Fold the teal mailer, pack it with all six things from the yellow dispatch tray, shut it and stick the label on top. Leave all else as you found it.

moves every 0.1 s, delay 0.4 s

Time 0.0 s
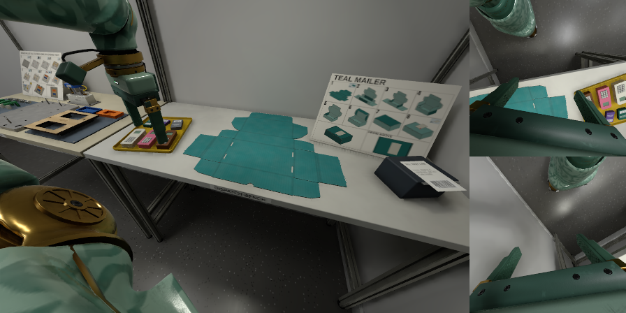C539 R595558224500600501425500567110e598502151 L447548338500600500425500566110e394487288 E541539

hold
R500498500 L500498499
R499495499e497492499 L499495499e501493498
R499491499e494484499 L499491499e502487497
R499487499e493480499 L499488499e501483498
R499484499e494477499 L499484499e500480498
R500481499e493473499 L500480500e500477498
R500477499e492471499 L500477499501500499500e501476498
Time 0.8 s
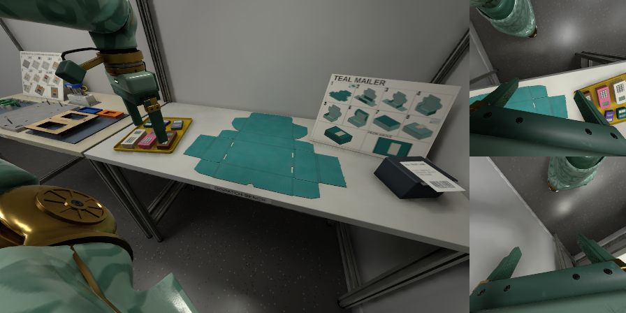C539 R596557224501600501425500567110e597500151 L447547338500600500425500566110e395486288 E541539

R499474499e491470499 L499474499e500476498
R500476499501500499500e492472499 L499476500e500476499
R500480500e495475500 L500480500e501477501
R500479500500500500500e495474501 L500479500e501477500
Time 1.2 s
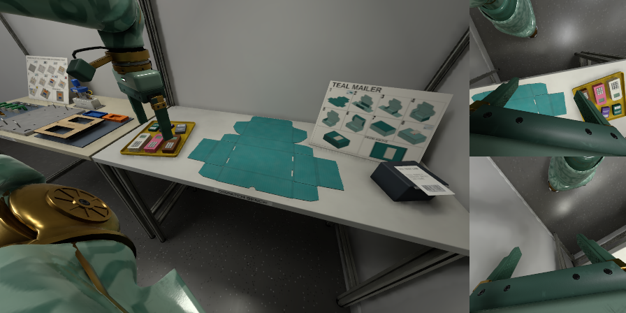C539 R598557227500600501425500567110e596497154 L450547341501600500425500566110e398484290 E541539

R500479500e495475501 L500480500e500478501
R500480500e496476501 L500480500e499479501
R499479500e495476501 L500479499e500478501
R500480500e496476500 L500480499e500479501
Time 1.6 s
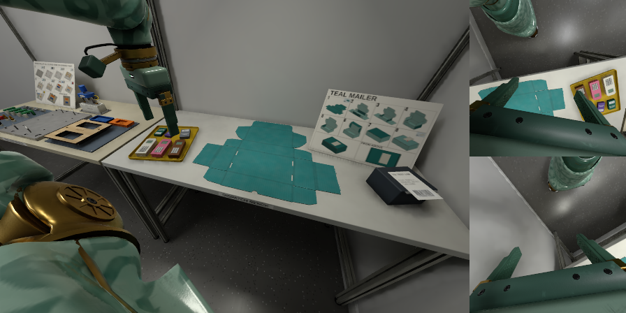C539 R601556230501600501425500567110e596494157 L453546344501600500425500566110e401483292 E541539

R500479499e496476500 L500479500e500478501
R500478499e495475500 L500478500e500478501
R500479500e496476501 L499479500e500479501
R500481500e497478501 L500481500e500480501
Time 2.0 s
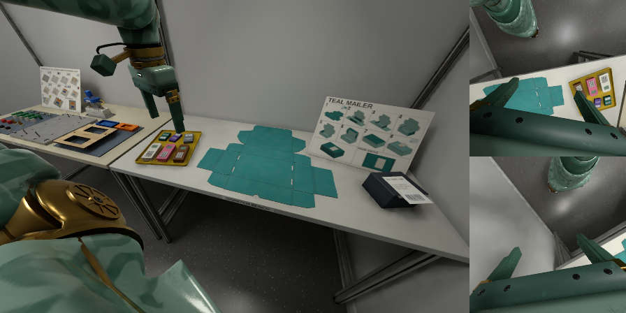C539 R603556233501600501425500567110e597492161 L455546347501600500425500566110e404483296 E541539

R500482500e497478501 L500481500e500480501
R500480500e497477501 L500479500e500479501
R500479500e497477501 L500479500500500500500e500479501
R500479500e497477501 L500480499e500479501
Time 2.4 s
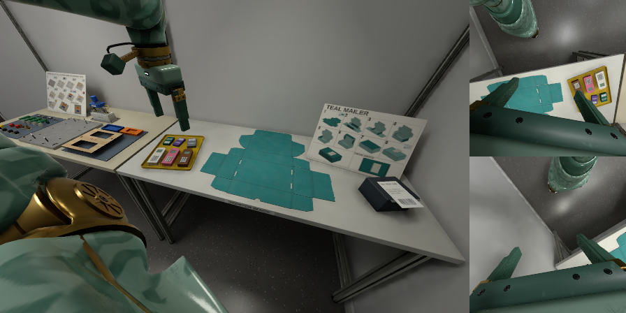C539 R606556236501600501425500567110e597491164 L457546349501600500425500566110e406482298 E541539

R500480500e497477501 L500480500e500479501
R500480499e498478501 L500480500e500479501
R500479499e498478501 L500480500e500479501
R500480500e498477502 L500480500e500479501
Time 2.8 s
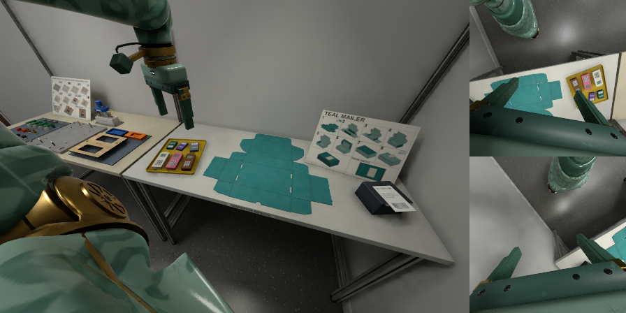C539 R608557238501600501425500567110e598489166 L459546352500600500425500566110e408482301 E541539

R500479500e497477502 L500478500e500479501
R500478500500500500500e497477501 L500478500e501479500
R500480500e498479501 L500480499e501480501
R500481500e499479501 L500481499e500480501
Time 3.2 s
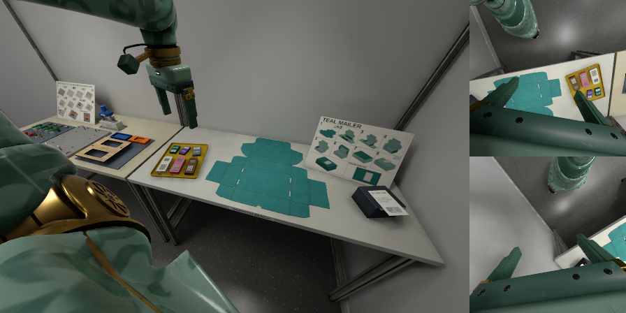C539 R609557240501600501425500567110e598489169 L461547354501600500425500566110e409482303 E541539

R500479500e498477501 L500479500e501479501
R500479500e498477501 L500479500e501479501
R500480500e498478502 L500480500e501479502
R500482499e499479502 L500482500e500480503
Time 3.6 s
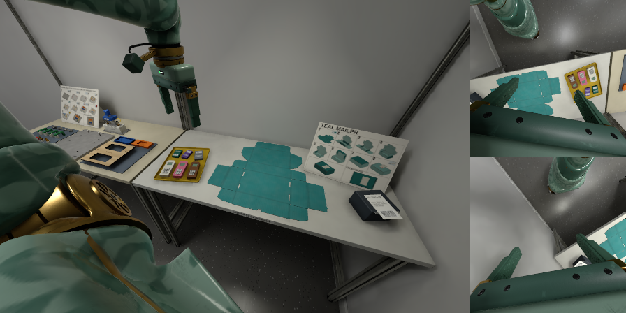C539 R611557241501600501425500567110e599488171 L462547355500600500425500566110e411482305 E541539

R500486499e500481502 L500486500e499482503
R500490500e500486502 L500490500e500488503
R500494500e500493502 L500494500499500500500e501494502
hold
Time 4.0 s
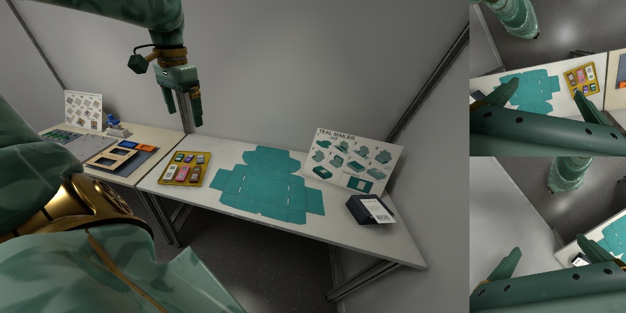C539 R612558242501600501425500567110e599488172 L464548356500600500425500566110e412482306 E541539

hold
R500499500500500500500
hold
hold
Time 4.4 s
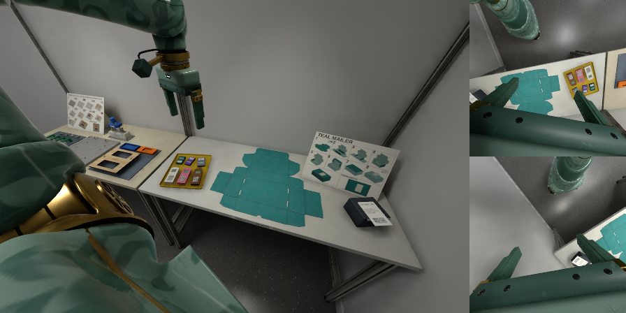C539 R612559243501600501425500567110e599488173 L464549357500600499425501566110e412482307 E541539

E497500
L500499500 E481500
E452501
E418502
E389503
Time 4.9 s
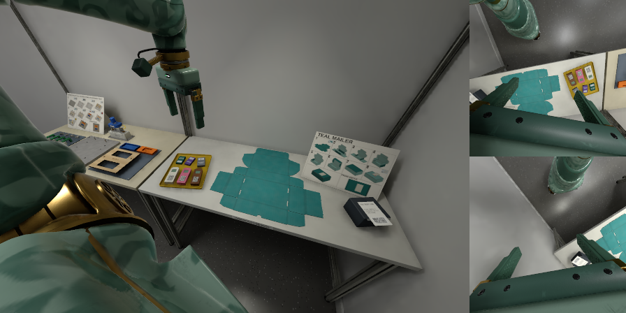C539 R612559243501600501425500567110e599488173 L464549357500600499425501566110e412482307 E541539

E371503
E366503
E375502
E398502
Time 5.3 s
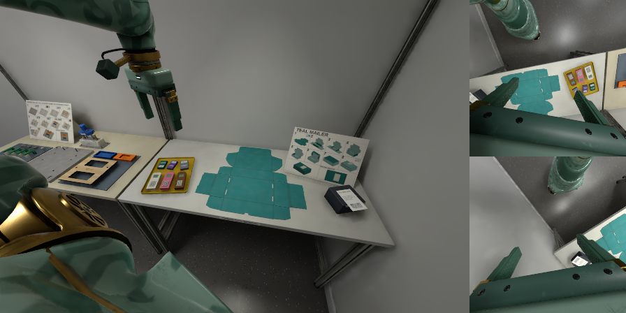C539 R607559269500600501412500548110e610487198 L436549346501600500412501547110e397482286 E528539

E433501
hold
hold
hold
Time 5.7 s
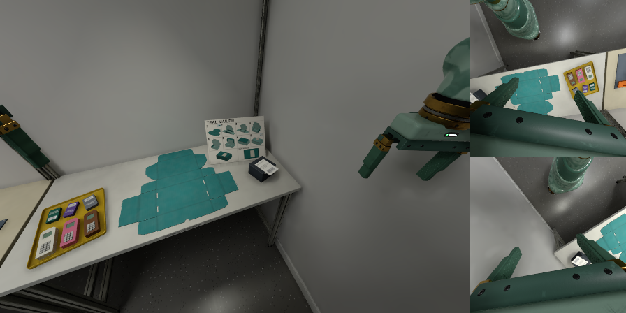C540 R569559322500600501400500493110e610487264 L384549295501600500400501492110e384482223 E496540

hold
hold
hold
hold
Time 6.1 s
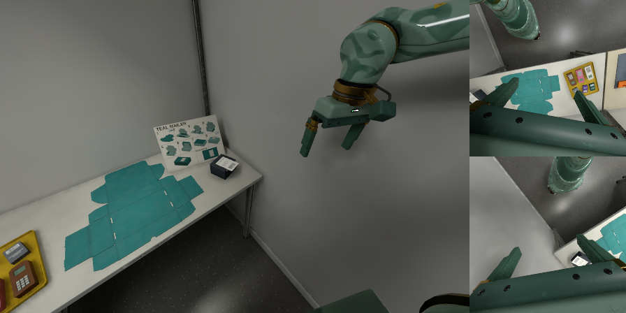C540 R553559333499600501403500476110e603487283 L375549275501600500403501475110e387482204 E486540

L500500499
L498503498500501501500
L494509497499502500500
L490515495498503500500e487513500
L487521494497504500500e483518499
L485528492497506500500e480522498
R500499499 L485534491497508500500e478527498
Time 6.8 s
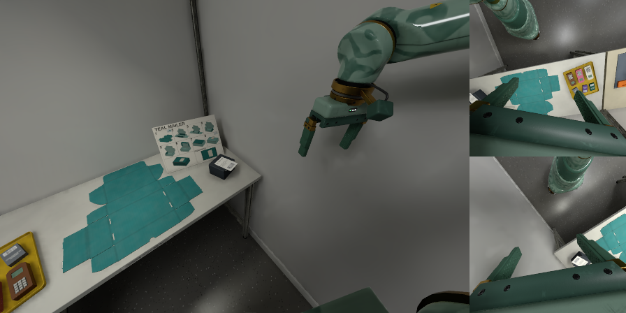C540 R553559333499600501403500476110e603487283 L375550274500600500403500476110e386483204 E486540

L486541491496509499500e476534499
L487547491496510499500e476539500
L489553491496512500500e476545500
R500500500 L494558493496514500500e477550502
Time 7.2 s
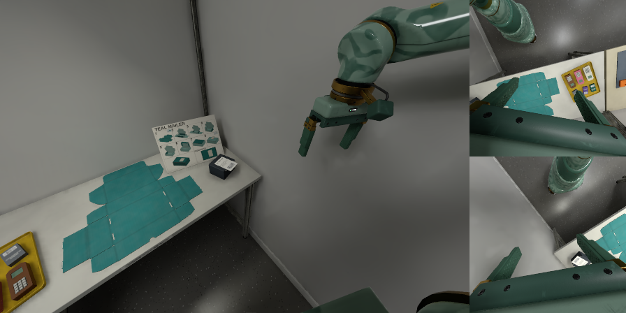C540 R553559333499600501403500476110e603487283 L369561271500600495401500484110e377493203 E486540

L501562495496516500500e480555504
L508566498497518499500e484560505
L515567501498519499500e489564508
L523566505500520500500e495566509
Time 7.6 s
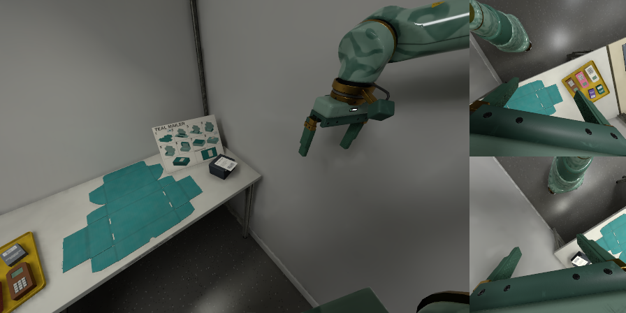C540 R553559333499600501403500476110e603487283 L364583267501599489400501501110e366513203 E486540

L532563509501521500500e501567511
L541560513503522499500
L547554517505522499500
L554548519506522500500
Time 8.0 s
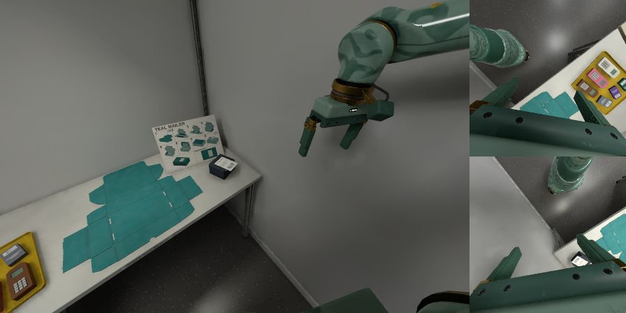C540 R553559333499600501403500476110e603487283 L369612267499599485404503529110e361541207 E486540

L561542520507523500500
L567535520509523499500
L568527519509522499500
L569519519510520499500
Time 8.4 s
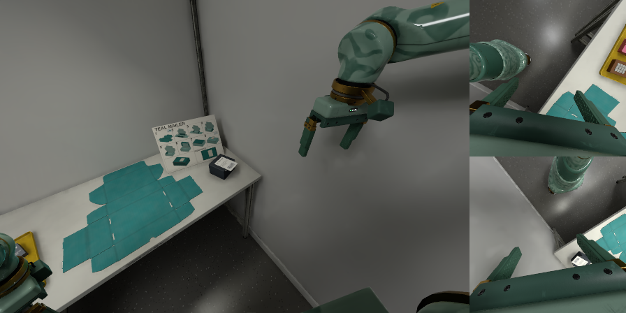C540 R553559333499600501403500476110e603487283 L388638273496599490419503559110e367570213 E486540

L568511519511519499500e536538513
L564504517511517499500e536533512
L558498515511514499500e532526511
L551494514510512499500e529520510
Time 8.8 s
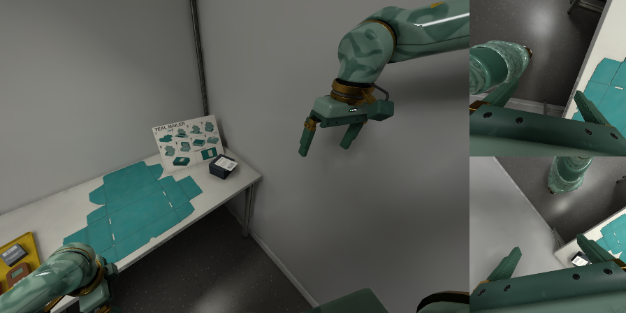C540 R553559333499600501403500476110e603487283 L417653282496600504444495583110e381592221 E486540

L544492511509510499500e525516509
L536491509508508499500e521512507
L527492506506506499500e516508505
L517495503504504499500e510504503
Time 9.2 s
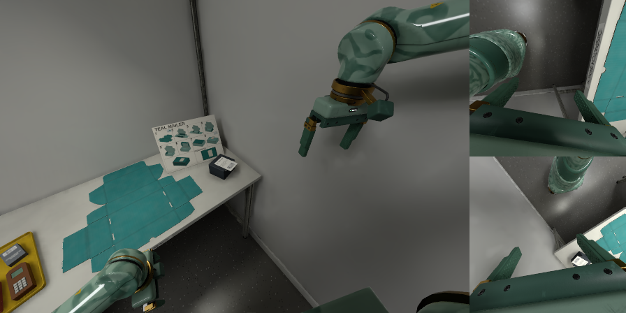C540 R553559333499600501403500476110e603487283 L445654289500598520465481592110e396604226 E486540

L507498502
L502499500
hold
hold
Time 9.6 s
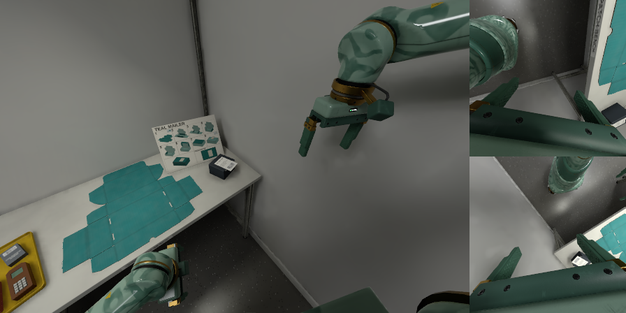C540 R553559333499600501403500476110e603487283 L459650293504595530476472593110e403608229 E486540

L500500500
R500500500500501501500
R498503501499504504500
R496506502499508508500
R495509503499513512500e512511499
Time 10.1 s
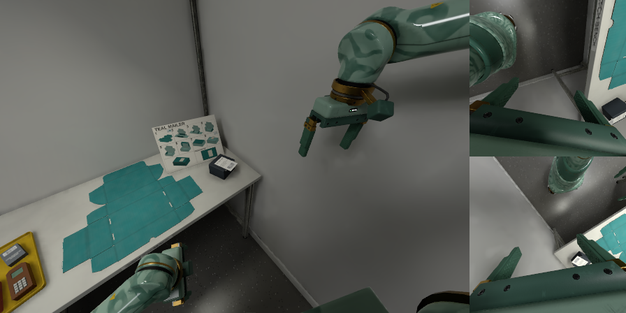C540 R553559333499600501403500476110e603487283 L460650293505595531476471593110e403608229 E486540

R493511505498518516500e515515497
R489512507497523520500e520523498
R487513509495528524500e524530497
R486513511492533527500e526535496
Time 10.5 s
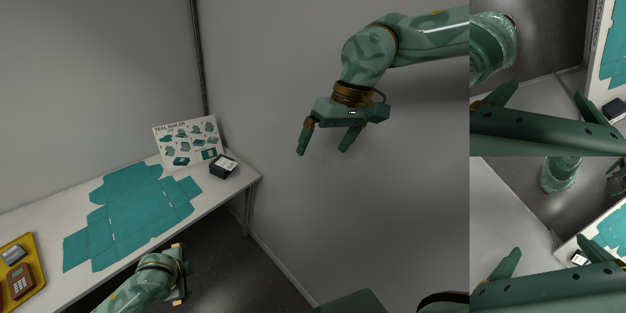C540 R551562334488599500401488488110e607491283 L460650293505595531476471593110e403608229 E486540

R485512514488537531500e527541494
R485510518484541534500e526547493
R488510521480544537500e524552490
R492511524475545540500
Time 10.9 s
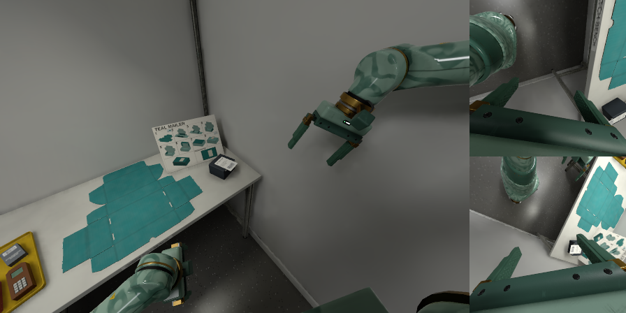C540 R546567338455589505416456530110e617503282 L460650293505595531476471593110e403608229 E486540

R496513527470547542500
R501517529465547544500
R506524528462546546500
R510533524460543546500
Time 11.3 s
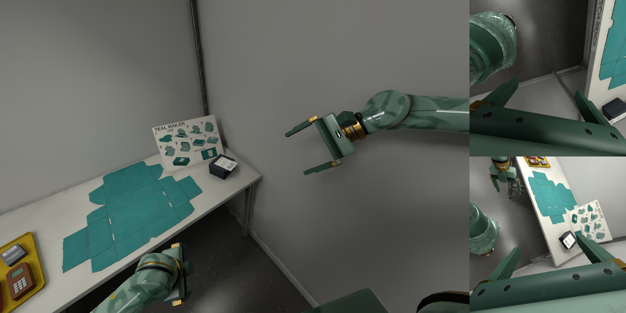C540 R541572348421557524486445582110e627525278 L460650293505595531476471593110e403608229 E486540

R510541519458542547500
R509548513458540547500
R506551507459538546500e480561481
R501551501461535544500e476554483
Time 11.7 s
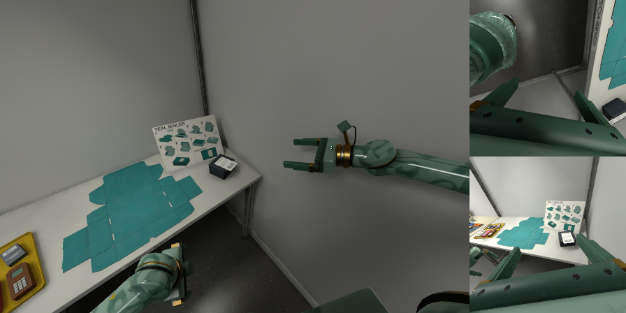C540 R544582360422524558562516577110e629553271 L460650293505595531476471593110e403608229 E486540

R496546497464533542500e472550484
R493539495468530538500e471544486
R490531493472526534500e470538488
R488525492475523530500e470533490
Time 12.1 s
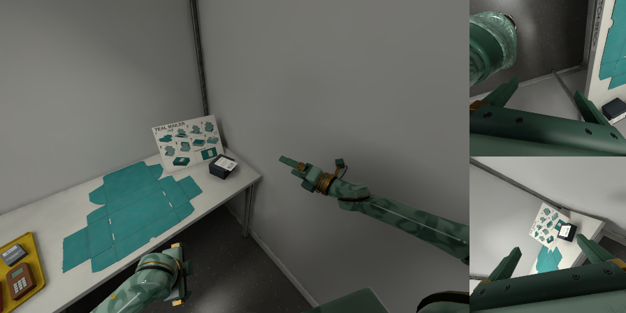C540 R547605364449522583546589505110e621579263 L460650293505595531476471593110e403608229 E486540

R488519492479519525500e473526493
R487516492482515521500
R488512492485511517500
R490508493489508512500
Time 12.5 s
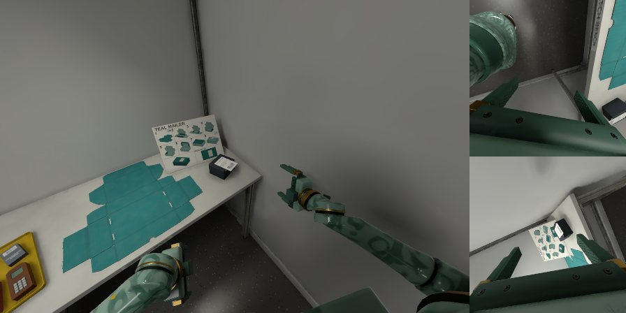C540 R543620361468538587486589456110e608597258 L460650293505595531476471593110e403608229 E486540

R494504496493505507500
R497501498497503504500
hold
R500500500500500500500
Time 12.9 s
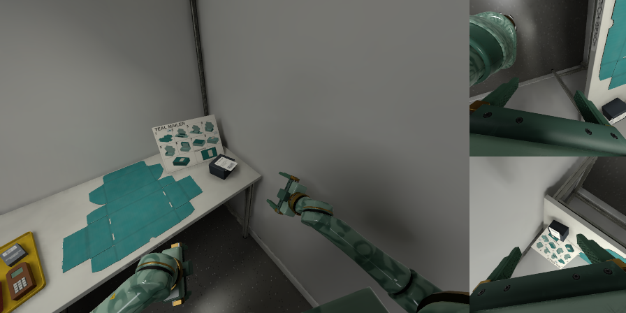C540 R538626358472549582455569443110e599604256 L460650293505595531476471593110e403608229 E486540

hold
hold
B501500501
B503501504
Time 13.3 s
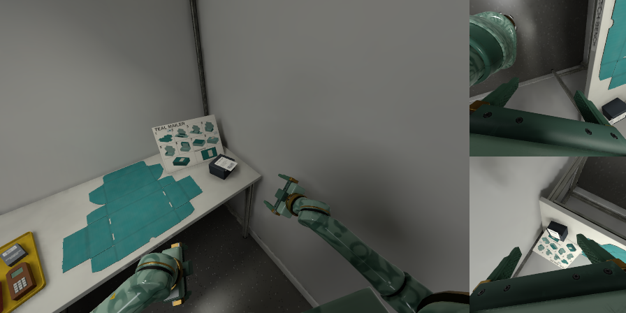C540 R537626357472551581451565442110e597605255 L460650293505595531476471593110e403608229 E486540

B508501509
B513502515
B517503520
B521504525
B524505529
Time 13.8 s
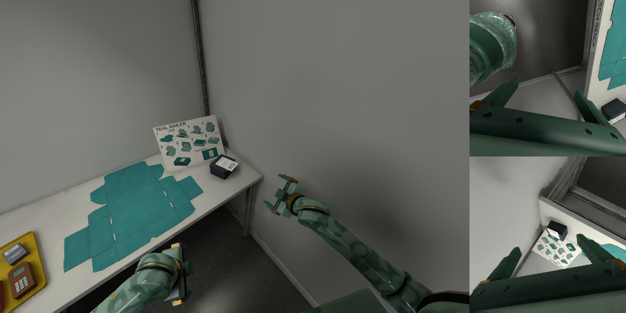C540 R537626357472551582451566443110e597605256 L460650294505595531476471593110e403608230 E486540

B527506533
B530506536
B532506538
B533507539
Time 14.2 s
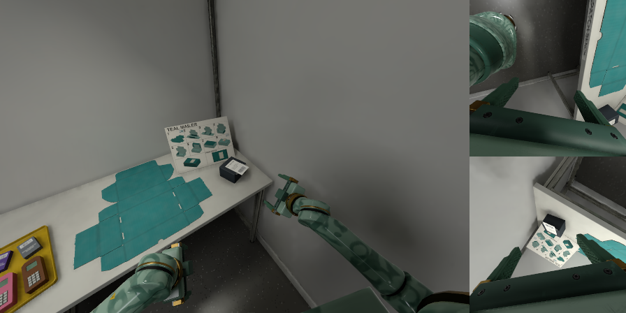C540 R537626357472551582451566442110e597605255 L460650293505595531476471593110e403608229 E486540

B533507540
B533507540
B533507539
B532507537
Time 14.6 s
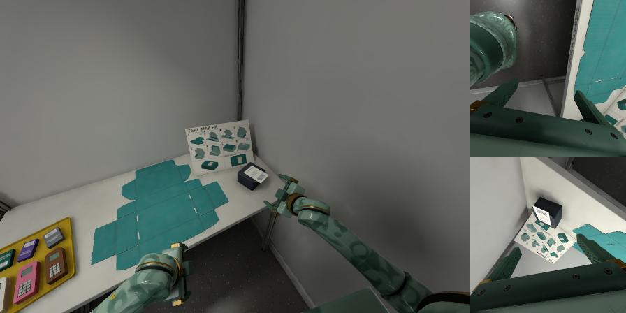C540 R537626357472551581451566442110e597605255 L460650293505595531476471593110e403608229 E486540

B529506534
B526505531
B523504527
B518504522
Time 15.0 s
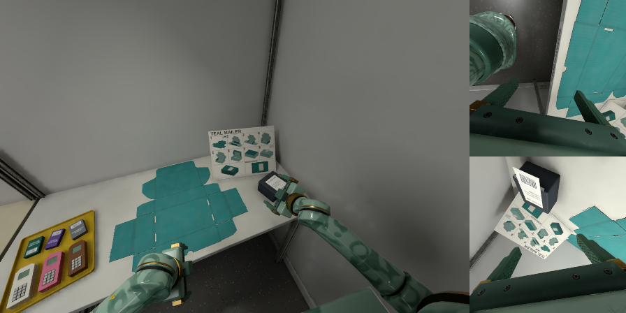C540 R537626357472551581451566442110e597605255 L460650293505595531476471593110e403608229 E486540

B515503518
B511502513
B505501507
hold
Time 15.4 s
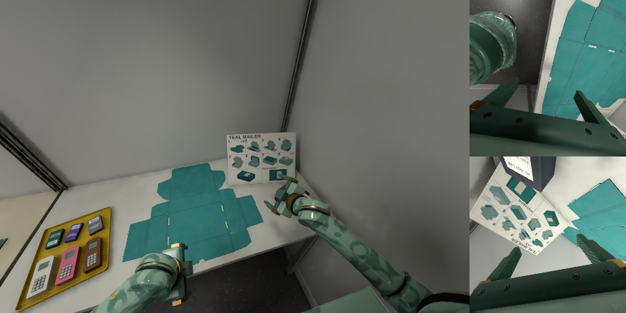C540 R537626357472551581451565442110e597605255 L460650293505595531476471593110e403608228 E486540

hold
hold
hold
E501502
